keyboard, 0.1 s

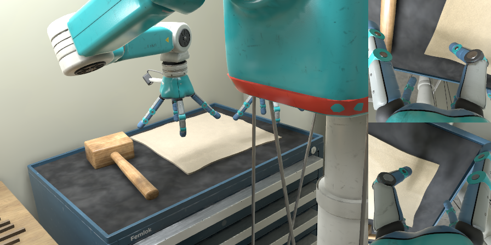R 199 443 1165, 1 100 0, 16 0 -99, 88, tips 0 -49 123, 95 0 110, 0 52 123, -95 0 110. L -43 392 1023, -1 100 0, -16 0 99, 88, tips 0 53 123, 95 0 110, 0 -49 123, -95 0 110. Camera 516, -3 35 93, 100 8 0

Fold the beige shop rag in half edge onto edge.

R> f1 w1 q4 x9 middle 0 -3 0 L> d4 f9 w1 q4 x12 thumb 0 4 0 middle 0 4 0
